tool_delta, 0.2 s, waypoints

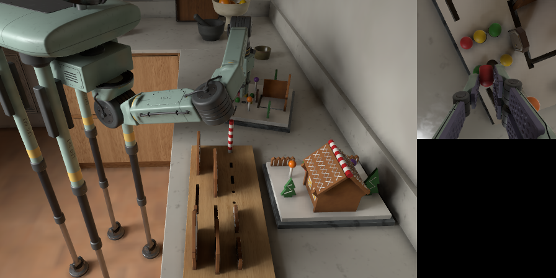R 123 596 1143, 5 100 7, 79 0 -61, 18. Base. Camera 682, 0 59 81, 100 0 0

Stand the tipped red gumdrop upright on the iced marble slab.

R498500500503498464496 B500500500
